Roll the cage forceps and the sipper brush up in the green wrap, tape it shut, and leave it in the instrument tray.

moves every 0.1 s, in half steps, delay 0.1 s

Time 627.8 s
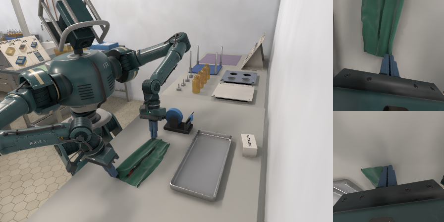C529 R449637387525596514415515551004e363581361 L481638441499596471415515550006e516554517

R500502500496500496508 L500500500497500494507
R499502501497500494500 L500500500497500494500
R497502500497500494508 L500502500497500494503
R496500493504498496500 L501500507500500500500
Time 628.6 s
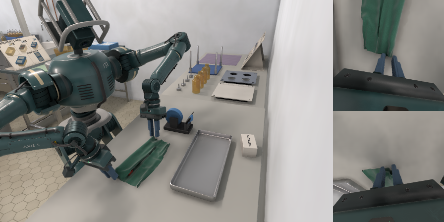C529 R448637384528593522415514551022e358581362 L482637444499596472415514550022e516554520

R492498483517498501508 L506496516505500509508
R499496487522500504500 L510494508508500512500
R508494490526500508507 L513492499510500517507
R513492494529500509500 L513490494512500519500
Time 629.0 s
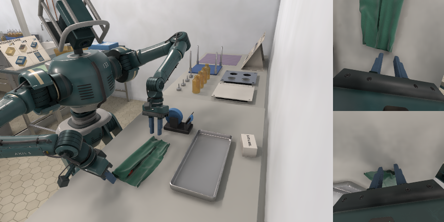C529 R448636381525590536414503552037e359581362 L484636446490597477414504551037e517555523

R512492495529500508508 L512488492512500519508
R509492495529500509500 L509488492512500519500
R510490493526500508500 L509488492510500520500
R507494496517500506500 L506494495506502513500
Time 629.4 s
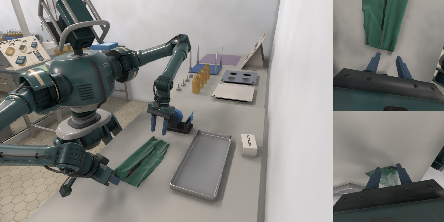C529 R449635380521583552415489551045e365583361 L486634444479596484414489551045e518558522

hold
hold
hold
hold
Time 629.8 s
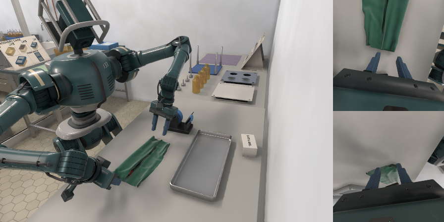C529 R450634380519580556415485550045e366584361 L486633444475596486415485551045e518559522

hold
L501500501
hold
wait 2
R517498506496500504493 L508500490501498501496
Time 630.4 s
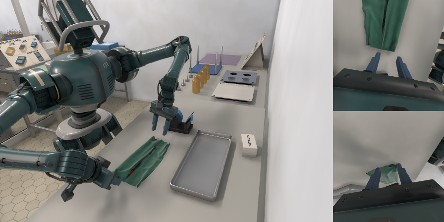C529 R450634380519581556415485550045e366584361 L487634444475596486415485551045e518559522

R532494514491498511487 L517498480503498503493
R544492519487496515500 L521498476504500504500
R543492518487496515491 L521498476504500504496
R543492518487498512500 L518498475501500504500
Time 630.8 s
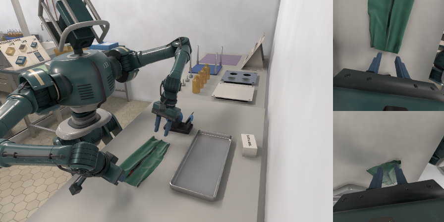C529 R457633383512585551415482550028e377582361 L490633440473595488415482550034e518560518

R542492519487498512494 L517498474501500504500
R536496524489498512500 L514500479500500503500
R533500530494496514494 L512502484499500501497
R531504531495496513500e559490514 L509502486496500501500
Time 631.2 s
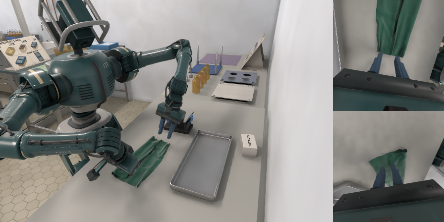C529 R465632387503590544416478550014e390580363 L493633436470595488416480550031e518562515

R534504531495498513496e559490517 L508500485
R534506531495498513500e557492521 L509500486496498501500
R534506531496498514493e560496524 L509502489497498503497
R534504531498498513500 L510502491497500503507
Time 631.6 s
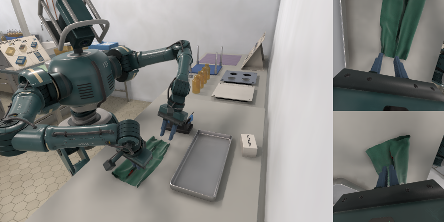C529 R472633395492591541418471549000e402578367 L495633433469594485416480550028e518563514

R530504530497498511500 L509502489499500501500
R517504519
R507502507
R500500500500500500500
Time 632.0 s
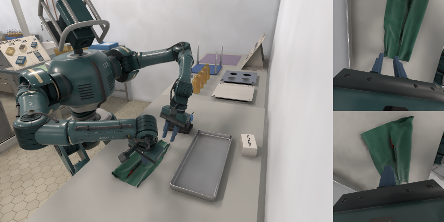C529 R476634399487591539419467549000e409578371 L496634431468594485416480550028e518564513

hold
hold
hold
R494502497 L489502491500500503493
R489504497502500496500 L478502482500500506486
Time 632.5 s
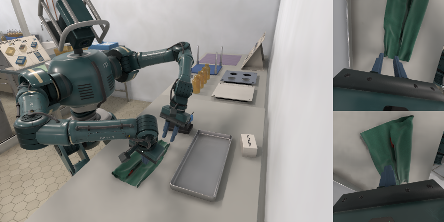C529 R476634399487591539419467549000e409578371 L496634431468593485416479550022e518564513

R485504495 L473504476501500507500
R485504495502502496500 L473504476501500507495
R487504495503502497500 L473504479501498507500e493502471
R486506494504502496500 L473504479503498506492
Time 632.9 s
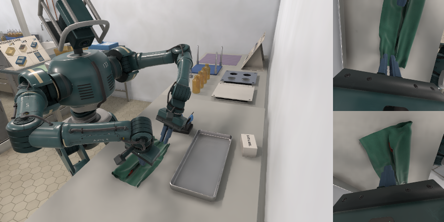C529 R473635398490591541418469549000e404579368 L490634426463592485417475550008e517566507

R486506496 L473504479503500506500
R486506496502500496500 L474506480501500507500
R490508498 L481510485
R494512497 L488514489
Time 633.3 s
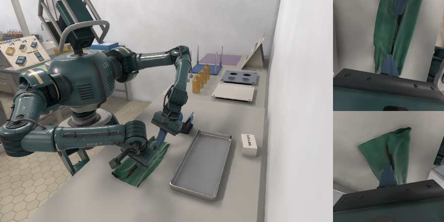C529 R470636397493590542418471549000e400580366 L485636422459590486418471549000e516567502

R496514498 L492514491500500500500
R496514498 L493516493
R497512500 L495514494
R499510499 L497510497
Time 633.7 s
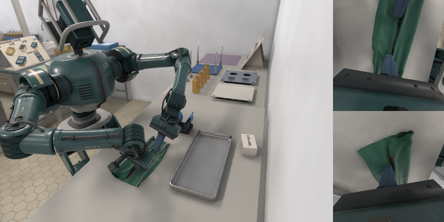C529 R470639397492590542418470548000e400582366 L483639420459590486418471549000e515569500

R500508500 L500508500
R500508500e500496500 L500508500
hold
hold
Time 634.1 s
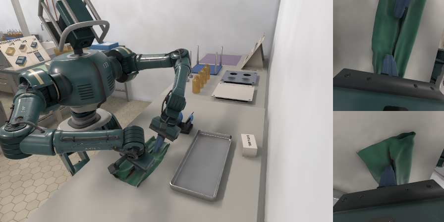C529 R470640397493590542418471549000e400581366 L483640420460590486418471549000e515569500

hold
R499504501497500497514 L499504501499500496514
R497504503495500491509 L497504503495500491509
R496504501492502485500 L497504503492500488500
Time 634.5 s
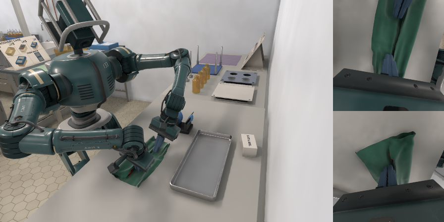C529 R469639397497592540417475549008e398581366 L483640420463592484417475550000e515568501

R496506501492502485504 L497504503494500487511
R493504501492500488500 L497504503495500488500
R493502501495500491507 L496504501495500491515
R496504501496500493500 L497506503495500491500
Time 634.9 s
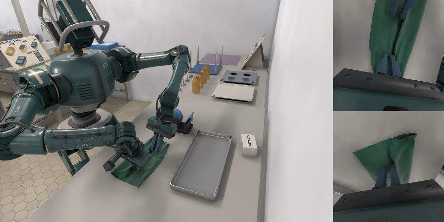C529 R468640397504593536415484551015e393580364 L482640421469593480415483551015e515565502

R496504501497500494505 L497506503496500493504
R494502503497500497500 L497506503
R496504501497500497505 L497506503499500496504
R496502504497500497500 L496506504499500496500
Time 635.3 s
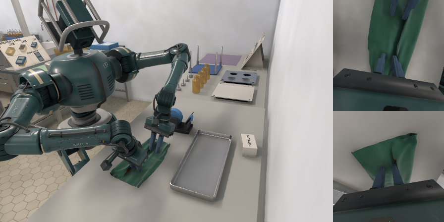C529 R468640398507594534415488551025e391580363 L482640421473594478415488551023e515564502

R494504503497500497505 L496506504499500496505
R494502503 L496504504
R496502501499500499500 L496506504499500499500
R497502503
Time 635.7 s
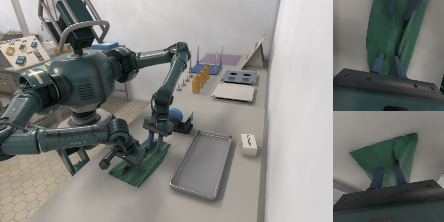C529 R467640398509594532414491551030e389580363 L481640421476594476414491551028e515562503

L498504504
hold
hold
R497502500500500500504 L499506501501500499504
R496502501500500500508 L497506503501500499509
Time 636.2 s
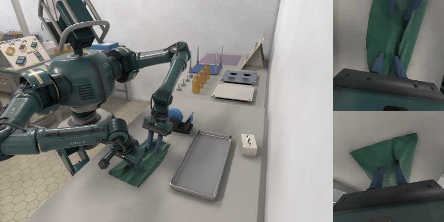C529 R466640398510594532414491551031e389580363 L481640422476594476414491551028e515562503

R496502501499500499500 L496506504
R497504503499500499504 L496508504500500500504
hold
R497502503500500500504 L496508504500500500505e499492499
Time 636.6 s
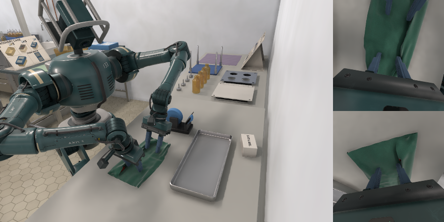C529 R465640399511594531414493551042e388580363 L480640422477594475414493551041e515561503

R494502503 L494506505e497492497
R496502501501500499504 L494506505501500499504
R497502503 L494506505
R497502503500500500500 L496506504
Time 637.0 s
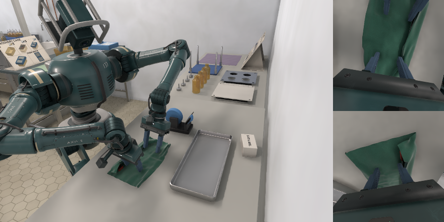C529 R465640399512594531414494551050e386580362 L479640423478594475414494551050e514559503

hold
L498506504
hold
hold
hold
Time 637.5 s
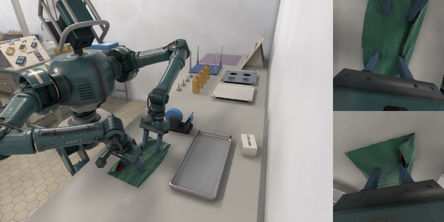C529 R464640400512594531414494551050e386580362 L478640423479594475414494551050e514559503

R503502497501500501495 L501504501501500501495
R504500496501500501490 L503502500501500501490
R507500496 L504500499
R507496496500500500497 L506498497501500501497
R506488492499500501500 L508490500503500500500
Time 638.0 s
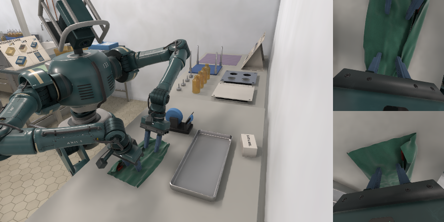C529 R465640399511594531414493551037e387580363 L479640423478594475414494551037e514560503

R505480487497500503497 L511482503503500500497
R504478486497500503500 L513476505504500499500
R506480483496500501500 L515478505
R508488474 L522486510503500497500
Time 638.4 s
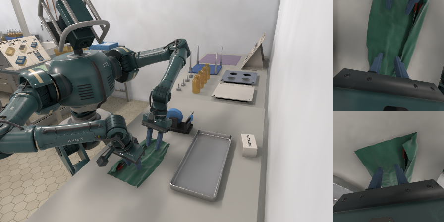C529 R466636396510595529414493551034e388578363 L482636424479595478414493551034e514558504

R512498465496500501496 L531498513503500497497
R510504461e507496502 L535504514503500497507
R511504458496498501500e507496502 L533504516503500497500
R511502458e507496502 L533502516502500496500
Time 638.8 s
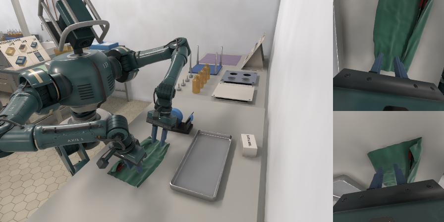C529 R468635389509596528414493551030e390577363 L488635426480596479414493551031e515558508

R510502461496500501497 L535502514502500496496
R510502461496500501500 L535504514503500497500
R510502464494500500500 L532504514503500497500
R508502476 L519502509
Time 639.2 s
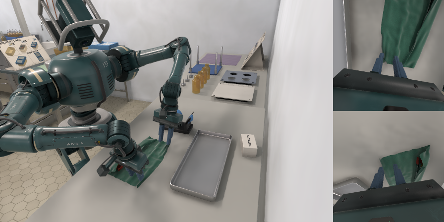C529 R470636381508596525414494551027e391577364 L494636429482597481414494551027e516558511

R503500492
hold
L500500500
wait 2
R501506499 L501506499
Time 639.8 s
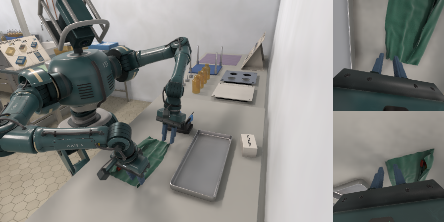C529 R471636379509597524414495551027e392577364 L496636430483597481414495551027e517558511

R501512499 L501512499
R501516499 L503516500499500499500
R501514499499500499500 L504516499
R500512500 L503512500
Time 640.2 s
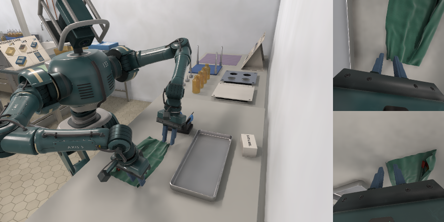C529 R472638379509597523414496551027e392578364 L497639430484597481414496551027e517560511

R500512500 L501510499
R500510500 L500508500
R500510500 L500508500
L500506500
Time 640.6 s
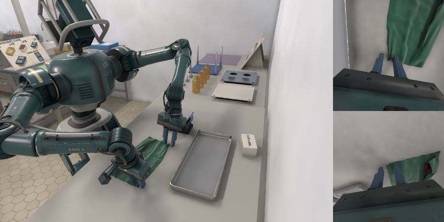C529 R472640379509597523414496551027e392579364 L497640430484597480414496551027e517561511

hold
hold
R500502500500500500495 L500504500501500499495
hold
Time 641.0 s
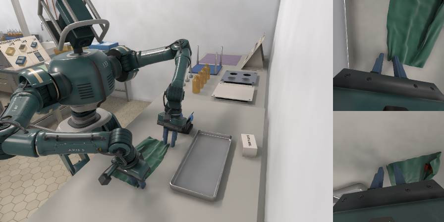C529 R472640379510597523414496551023e392579364 L497641430484597480414496551022e517561511

R499502501501500501495 L497504500501500501495
hold
R501502499500500500495 L500504500500500500495
hold
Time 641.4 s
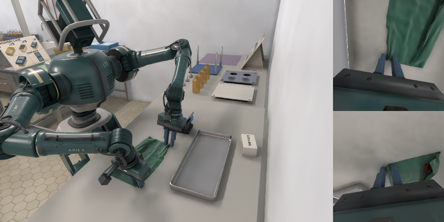C529 R471640379509597523414496551013e392579364 L497641430484597481414496551013e517561510

R501502499500500500496 L500504500500500500496
hold
R500502500500500500497 L500504500500500500497
hold
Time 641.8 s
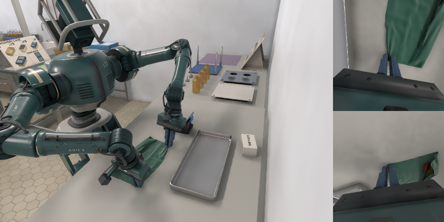C529 R471640379509597523414496551002e392579364 L497641430484597481414496551002e517561510

R501502499500500500497 L500504500500500500497
hold
hold
R500502500500500500505 L500504500501500501505
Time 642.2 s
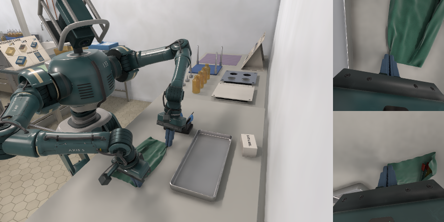C529 R471640379509597523414496551002e392579364 L497641430484597480414496551002e517561510

hold
hold
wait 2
R496494501 L497496503499500499500
R491486502499500499500 L493488504
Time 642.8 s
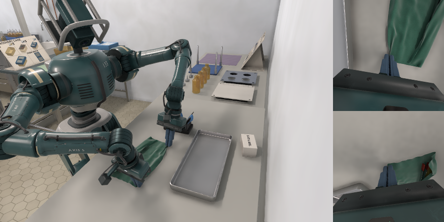C529 R471640379509597523414496551002e392579364 L497641430484597481414496551002e517560511

R490478504 L491480505
R490474507500500497500 L488478505
R484474509500500497500 L485476508499500499500
R477474513e471482494 L478474512499500496500
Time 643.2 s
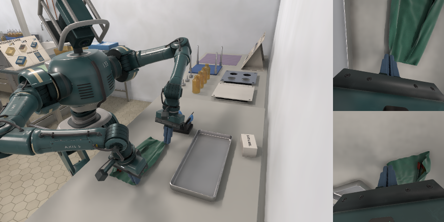C529 R469635380511597523414498551002e388577363 L494636431485597480414497551002e517558512

R471474516497500497500 L475472514499500496500
R471474516497500497500 L474474516499500496500
R469480517499500496500 L471480516497500497500
R468482518497500494500 L468484515496500496500
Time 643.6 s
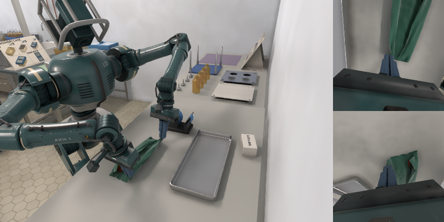C529 R463631383513597521414500551002e381574361 L489631434488597479414500551002e516553515

R465486518497500494500 L468488515497500494500
R465486518497500494500 L468488518497500494500e487476506
R465492518497500494500e459494499 L469492517496500493500
R465496518495500494500 L468498515496500493500
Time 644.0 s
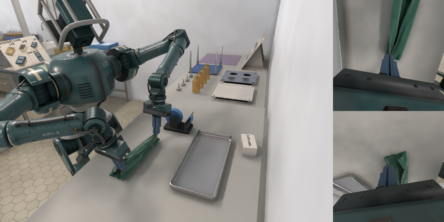C529 R455628387518597519414506551002e372574361 L482629438492597476414506551002e513548516

R468498518495500491500 L468500515495502491500
R468504518495498491500 L469502517495502491500
R470508514496498493500 L472504514495500491500
R471510513495500491500 L474510513495500491500
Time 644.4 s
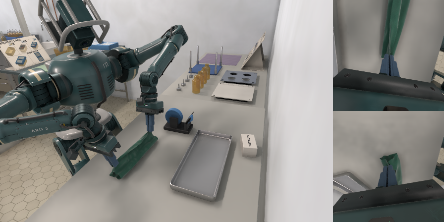C529 R449628390523596515415512550002e364574361 L476629441498596473415512551002e512544515

R473514511495500491500 L474512513495500491500
R474514513495500491500 L475512514495500491500
R478516512495500491500 L480516513495500491500
R483518508495500491500 L484518509493500490500
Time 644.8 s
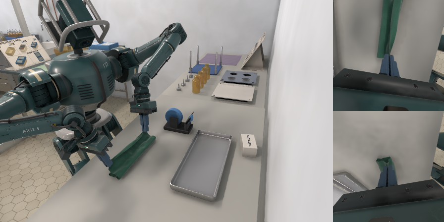C529 R444630393529595512416520550002e356576362 L471631443504595469416520550002e510542512

R484522506495500491500 L485520508493500490500e491496476
R487518506495500491500 L488518508495500491500e491496476
R491510505496500493500 L493510504
hold
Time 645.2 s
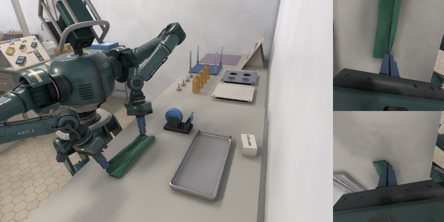C529 R441634394535593508417527549002e351577363 L468635445510593465417527550002e509542508

hold
hold
R494506503499500499500 L497506503499500496500
R490512507496500496500 L491510505497500494500
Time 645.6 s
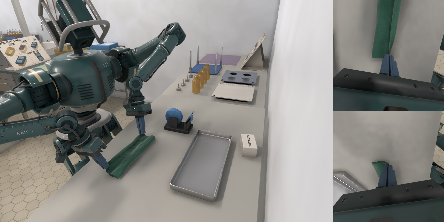C529 R441634395536593508417528549002e351578363 L468635445510593465417527549002e509542507

R487514506496500493500 L487514506496500493500
R488512505497500494500 L487512506495500494500
R491510505497500494500 L491510505496500496500
R493508507 L493506504497500497500
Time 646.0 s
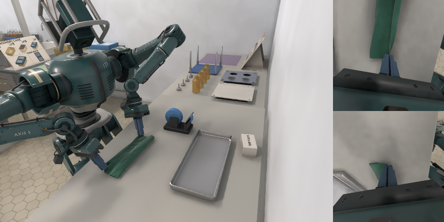C529 R438637396540592506419532548002e347579365 L466638446514592462419532548002e508544503

R493506507497500497500 L494504503499500496500
R493504504497500497500 L491504502499500496500
R490504504499500496500 L493504504499500496500
R491504502499500496500 L493504504497500497500
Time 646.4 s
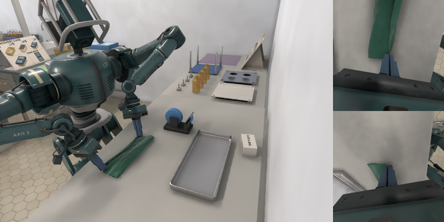C529 R437638397542591504419535548002e345580365 L465638447517591461420535548002e508545500

R494504503497500497500
L500502500499500499500
L500500500
L500500500
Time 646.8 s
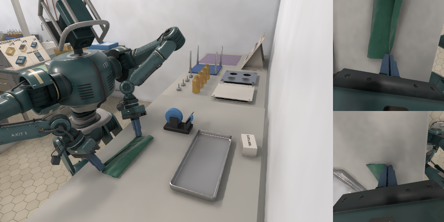C529 R436639397544590503420537547002e344580366 L464639447518590460420537548002e508546499

hold
hold
R500500500500500500514 L500500500500500500514
R500498500499500499507 L499500501499500499507
